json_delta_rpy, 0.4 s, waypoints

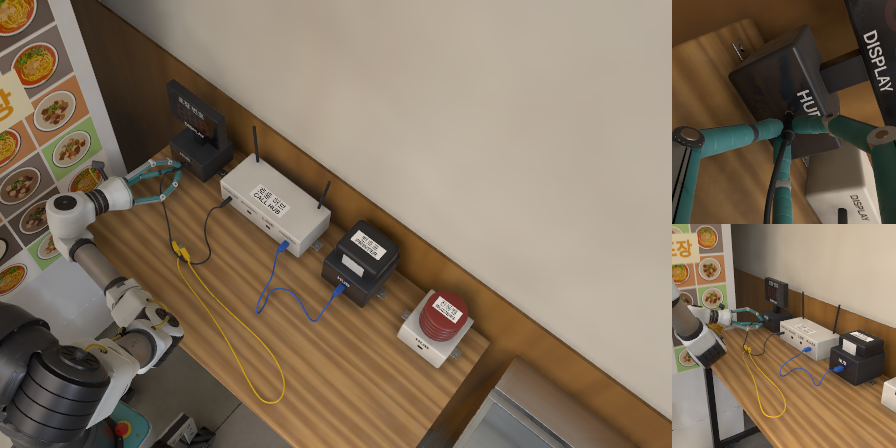R 623 114 43, 92 -28 -28, -8 -83 55, 7, tips 0 -7 201, 12 8 201, -7 2 201. Base. Camera -18 -569 1335, 48 18 -86, 49 -86 10

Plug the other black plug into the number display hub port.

{"arm": {"position": {"x": 4.2, "y": -1.2, "z": -1.1}, "rotation": {"roll": -0.3, "pitch": -0.3, "yaw": 0.0}, "grip": 0.00, "thumb": {"thumb_x": 0.0, "thumb_y": 2.0, "thumb_z": -2.0}, "index": {"index_x": -0.1, "index_y": -3.0, "index_z": -2.1}, "middle": {"middle_x": 4.0, "middle_y": 2.0, "middle_z": -3.0}}, "base": {"forward": 0.0, "left": -0.1, "turn_left": 0.0}}
